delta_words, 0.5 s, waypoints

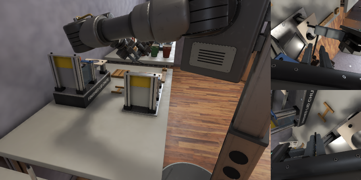R -3 303 969, -58 71 -41, 57 71 41, 4. L 5 280 922, 58 71 41, 58 -71 41, 20. Base. Camera 1301, 0 47 88, 100 -1 0

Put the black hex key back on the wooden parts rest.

R right 0 close 4 L right 16 down 19 away 10 tipaway 0 B500500500
